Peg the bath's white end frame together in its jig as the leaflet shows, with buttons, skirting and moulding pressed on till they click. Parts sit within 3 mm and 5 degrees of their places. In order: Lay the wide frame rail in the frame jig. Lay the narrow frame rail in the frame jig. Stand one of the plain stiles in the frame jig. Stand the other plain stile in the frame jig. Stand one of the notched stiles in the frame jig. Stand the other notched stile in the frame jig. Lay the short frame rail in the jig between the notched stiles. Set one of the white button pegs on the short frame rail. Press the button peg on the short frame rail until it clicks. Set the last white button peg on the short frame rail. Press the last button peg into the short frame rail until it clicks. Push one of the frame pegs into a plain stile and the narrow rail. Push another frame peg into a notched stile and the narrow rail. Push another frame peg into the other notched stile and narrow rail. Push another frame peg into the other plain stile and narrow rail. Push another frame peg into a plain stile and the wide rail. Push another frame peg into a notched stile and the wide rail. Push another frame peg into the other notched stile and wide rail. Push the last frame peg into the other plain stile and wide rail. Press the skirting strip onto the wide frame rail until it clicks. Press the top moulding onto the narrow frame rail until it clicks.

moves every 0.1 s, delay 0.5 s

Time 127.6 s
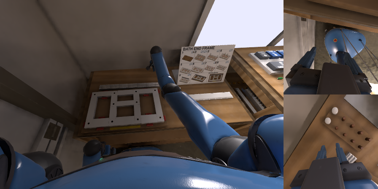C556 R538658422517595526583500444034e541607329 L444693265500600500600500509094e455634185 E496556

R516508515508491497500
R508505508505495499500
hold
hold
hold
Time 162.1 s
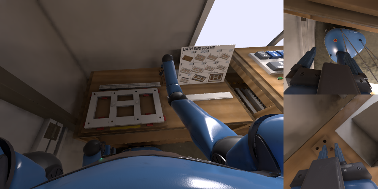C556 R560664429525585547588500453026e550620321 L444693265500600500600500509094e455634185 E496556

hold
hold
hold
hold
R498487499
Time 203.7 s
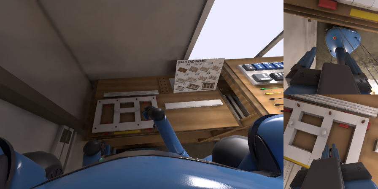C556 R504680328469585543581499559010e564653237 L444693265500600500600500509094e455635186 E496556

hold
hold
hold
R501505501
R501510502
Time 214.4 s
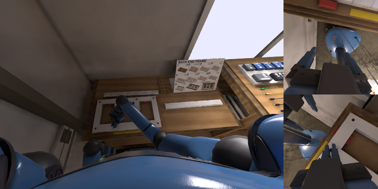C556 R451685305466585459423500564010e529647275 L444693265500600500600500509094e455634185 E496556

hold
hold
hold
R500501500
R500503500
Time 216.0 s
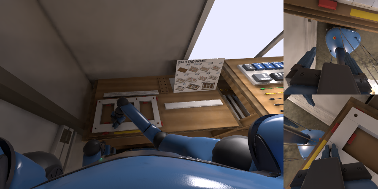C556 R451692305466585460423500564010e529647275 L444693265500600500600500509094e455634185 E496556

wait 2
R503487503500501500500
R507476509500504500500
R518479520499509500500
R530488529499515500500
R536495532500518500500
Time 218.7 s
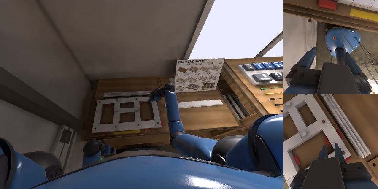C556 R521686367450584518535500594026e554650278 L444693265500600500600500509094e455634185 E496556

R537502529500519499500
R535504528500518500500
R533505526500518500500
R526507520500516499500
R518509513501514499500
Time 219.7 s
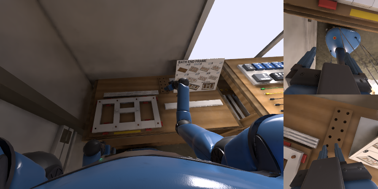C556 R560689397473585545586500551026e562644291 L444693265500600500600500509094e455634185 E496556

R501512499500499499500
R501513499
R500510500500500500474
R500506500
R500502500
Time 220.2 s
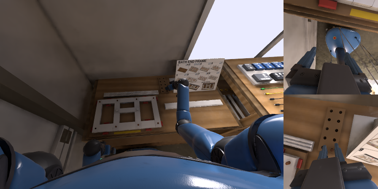C556 R561690398475585547589500546026e562644291 L444693265500600500600500509094e455634185 E496556

hold
hold
hold
hold
R499487499
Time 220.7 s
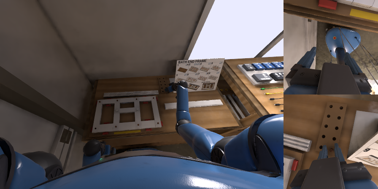C556 R561696398475585547588500547012e562644292 L444693265500600500600500509094e455634185 E496556

R496475498500498500500
R481473491500493500500
R465478483500489500500
R456486478500486500500
R452493476500484500500
R452495475500484501500
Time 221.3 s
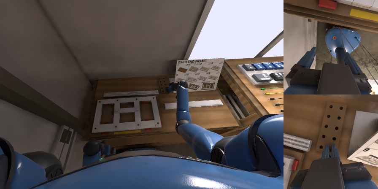C556 R561692397476585547588500547010e562644291 L444693265500600500600500509094e455634185 E496556

R453496474500484501500
R453497474500484500500
R454497474499484500500
R455498474499484501500
R455499474500483501500
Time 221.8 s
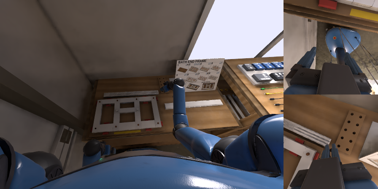C556 R540683387466585540575499566010e556648284 L444693265500600500600500509094e455634186 E496556

R454499472500483500500
R454499471500483500500
R455499471500484501500
R455499471500484501500
R455500471500483500500
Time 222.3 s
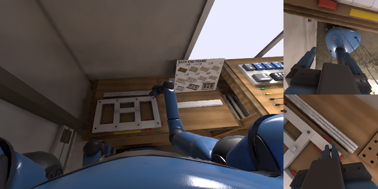C556 R515682372455585528552500586010e551650278 L444693265500600500600500509094e455634185 E496556

R455500471499483500500
R456500471499483500500
R457500471500484500500
R457500470500484501500
R456501469500483501500
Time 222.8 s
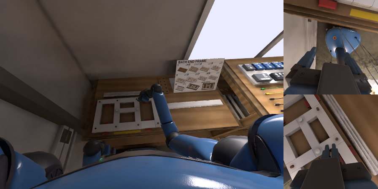C556 R490682356448585513522499598010e545650275 L444693265500600500600500509094e455634186 E496556

R456500470500483500500
R457500470499484500500
R458500470499484500500
R458499470500483501500
R458497470500483501500
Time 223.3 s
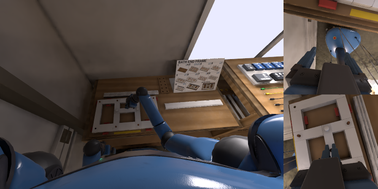C556 R465682339447585495490500600010e537649276 L444693265500600500600500509094e455634185 E496556

R458496471500484500500
R458496472500484500500
R458497472500483500500
R462498473500484500500
R466500477500485501500
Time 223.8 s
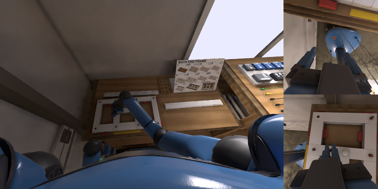C556 R442682322451585479459500591010e525644279 L444693265500600500600500509094e455634185 E496556

R474504482500486501500
R482507487500489500500
R491505493500494500500
hold
hold
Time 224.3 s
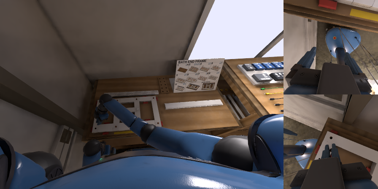C556 R420681307461585465433500574010e507633283 L444693265500600500600500509094e455634185 E496556

hold
R500500500
hold
R500502500500499500500
R502507499
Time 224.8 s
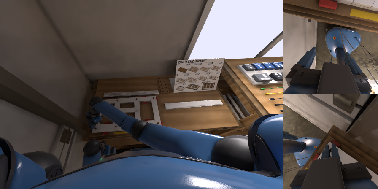C556 R413683302466585459423500564010e501628284 L444693265500600500600500509094e455634185 E496556

R502508499
R501507500
R500505501
R499505500
hold
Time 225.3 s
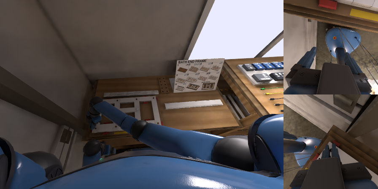C556 R413685302466585459423500564010e501628284 L444693265500600500600500509094e455634185 E496556

R500502499
hold
hold
hold
hold
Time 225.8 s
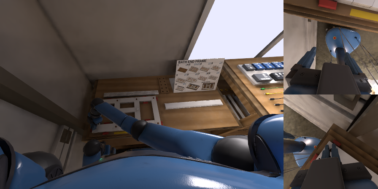C556 R413688302466585459423500564010e501628284 L444693265500600500600500509094e455634185 E496556

hold
hold
R501499499
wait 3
R500501500
R500503500
R501505499
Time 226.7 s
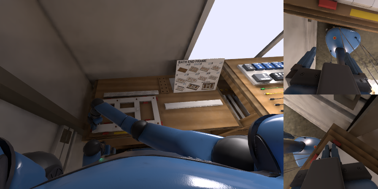C556 R413688301466585459423500564010e501628284 L444693265500600500600500509094e455634185 E496556

R501505499
R501505499
R501504499
R501505499
R501504499500500499516
hold
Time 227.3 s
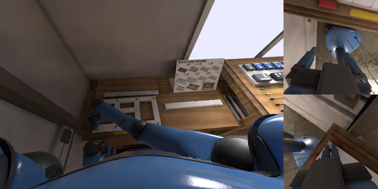C556 R413689302466585459423500564010e501628284 L444693265500600500600500509094e455634185 E496556

R501501499
hold
hold
hold
hold
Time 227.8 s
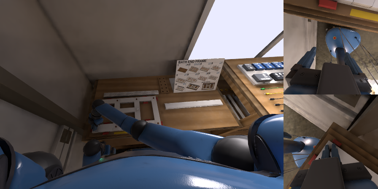C556 R413691302466585460423499564010e500628284 L444693265500600500600500509094e455634185 E496556

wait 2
R504488500
R511478502500502500540
R525481509500504500540
R539489515500506500540
R547494518500507500538
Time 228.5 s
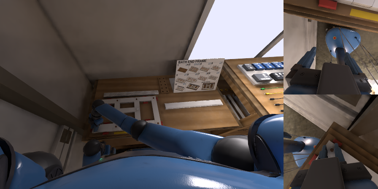C556 R413691301466585459423500564026e500628284 L444693265500600500600500509094e455634185 E496556

R550498519500507500500
R550500518500507500500
R549501518500508499500
R548501518500508499500
R548502518501507500500
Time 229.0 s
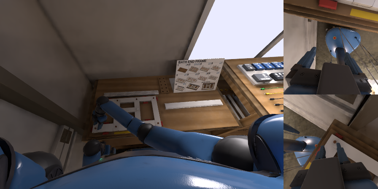C556 R426684306463585463428499569053e515639281 L444693265500600500600500509094e455634186 E496556

R550502517501507500500
R550502517500508499500
R550503517500508499500
R550504517501507500500
R549504517501507500500
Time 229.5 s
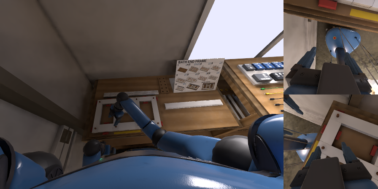C556 R453683317458585469439499579069e532647276 L444693265500600500600500509094e455634186 E496556

R549502518501508499500
R550502518501508499500
R551503519501507500500
R551504519501507500500
R550504519502507499500
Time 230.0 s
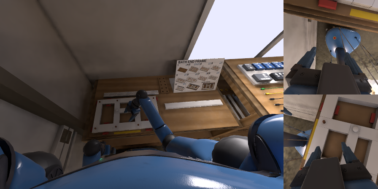C556 R480685326454586476451497587069e545651271 L444693265500600500600500509094e455634185 E496556

R549503519502507499500
R548503520502507500500
R548504519502507500500
R549506518501506499500
R549509516501506499500
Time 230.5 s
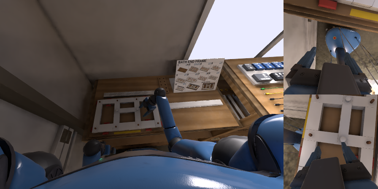C556 R507686337451586485464496593069e552652269 L444693265500600500600500509094e455634185 E496556

R549512514501506499500
R550512514500505499500
R550511514500504499500
R551509513500504499500
R551507511500504499500
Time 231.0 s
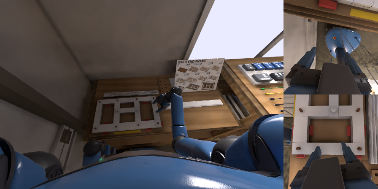C556 R534689347450586494475493597069e557651273 L444693265500600500600500509094e455634185 E496556

R551504509500503499500
R552501508499503499500
R552498508499503499500
R552495508499502499500
R552492507499502499500
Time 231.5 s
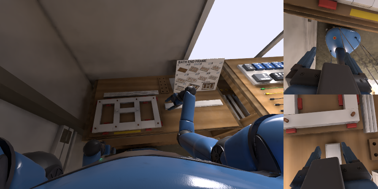C556 R561694354450586498484493599069e566648281 L444693265500600500600500509094e455634185 E496556

R550490506498501499500
R545489505498501500500
R539489503498501500500
R532493500498500499500
R524496498497500499500
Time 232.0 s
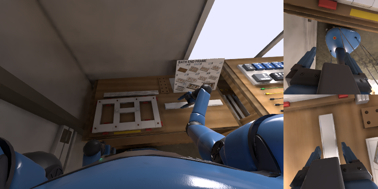C556 R590694359450587499489495599069e580640292 L444693265500600500600500509094e455634185 E496556

R513498499498500500500
R504499500
hold
hold
hold
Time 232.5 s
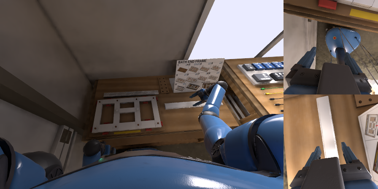C556 R612689361450587496490499600069e593628300 L444693265500600500600500509094e455634185 E496556

R502510499
R504519499500501499500
R504521499
R502519499
R501514499500500500500
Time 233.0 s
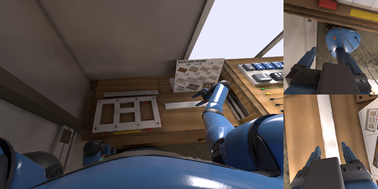C556 R614689361450586495490500600069e595627301 L444693265500600500600500509094e455634185 E496556

R500509499500500500460
R500505500500500500460
R500502501500500500460
R500500501500500499460
R499500500500500499490
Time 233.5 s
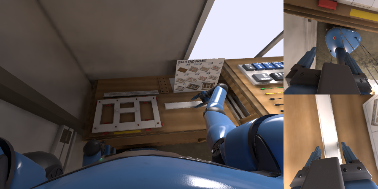C556 R615698360450587495491500600069e597624303 L444693265500600500600500509094e454634185 E496556

R499500500500500500490
R500500500500500500490
hold
hold
hold
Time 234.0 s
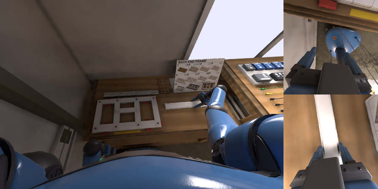C556 R615700360450587495491500600055e597624304 L444693265500600500600500509094e455634185 E496556

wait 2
R499487501
R496474502
R481472506500501500500
R464476508501503501500
R453484506501503502500
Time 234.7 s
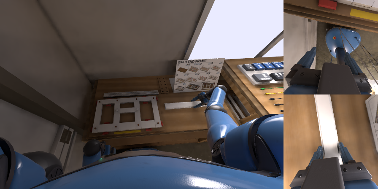C556 R615700360450587495491500600055e597623304 L444693265500600500600500509094e455634185 E496556

R450491503500503502500
R449496499500503502500
R449498496501503501500
R449499493
R450499492500502501500
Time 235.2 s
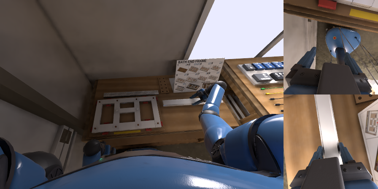C556 R604689363450587498494499600055e586634297 L444693265500600500600500509094e454634185 E496556

R450498490500502501500
R451497489500502500500
R452495488
R453493485
R454493482
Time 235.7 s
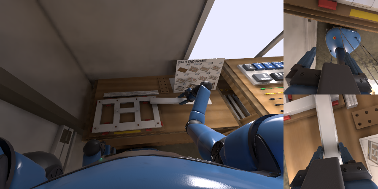C556 R576688361450586501500499600055e571645287 L444693265500600500600500509094e454634185 E496556

R454493480499500501500
R455492478499499501500
R456491477
R457491476500498500500
R458491476500497500500
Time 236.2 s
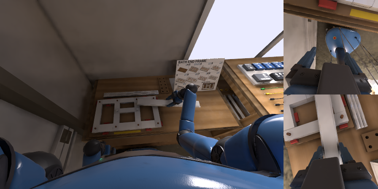C556 R549686353450587503503499600055e560651274 L444693265500600500600500509094e455634185 E496556

R458491475499497501500
R458491474499497501500
R457492474
R455492475500497501500
R454490475500497501500
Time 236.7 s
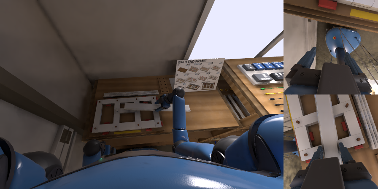C556 R525682341451587501501499600055e554653262 L444693265500600500600500509094e455634185 E496556

R455490476500497501500
R456489477500497501500
R457488478500497501500
R460489479500497501500
R464491481
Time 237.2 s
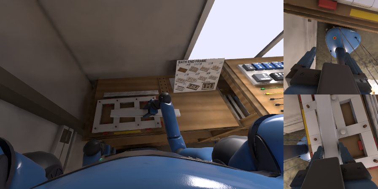C556 R501677326450587498497500600055e553654255 L444693265500600500600500509094e455634185 E496556

R471492485500498500500
R479494489
R489497495
hold
hold
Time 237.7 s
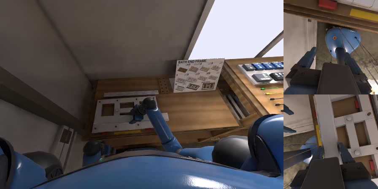C556 R478672313450587496493500600055e550654256 L444693265500600500600500509094e455634185 E496556

hold
hold
hold
R500501500 L500502500
R500507500e500508500 L500509500e500508500
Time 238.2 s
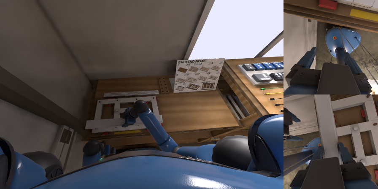C556 R470671309450587495491500600055e548653258 L444693265500600500600500509094e455634185 E496556

R500516499e500517500 L500517500e500517500
R500522499e501522499 L500522500e500521500
R500523500e501521499 L500524500e500521500
R500521500e501521499 L500522500e500520500
R500516500e500520501 L500517499e500520500
R501508500e498515502 L500509499e500515500
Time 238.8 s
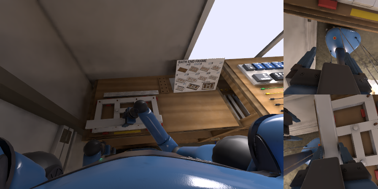C556 R470671309451587496491500600055e548655258 L444694265500600500600500509094e455636186 E496556

hold
hold
hold
hold
R502504499500500501500
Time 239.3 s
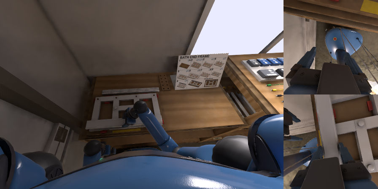C556 R470671309451587495491500600055e548654258 L444694265500600500600500509094e455635185 E496556

R505508499
R505507499
R502504500
R500502500
hold
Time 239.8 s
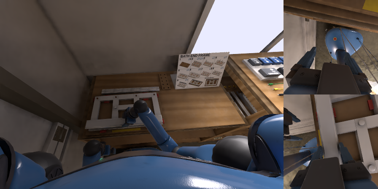C556 R470671309450587496491500600055e549654257 L444693265500600500600500509094e455634185 E496556

R500499500
hold
hold
R501499500501499500500
hold
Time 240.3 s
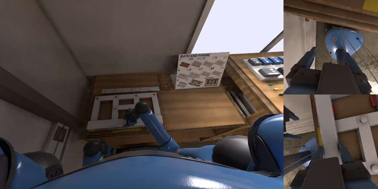C556 R472674309450586495491500600055e550654256 L444693265500600500600500509094e455634185 E496556

R501501499
R500502499
R500503500
R500504500
R501504500
R501504500
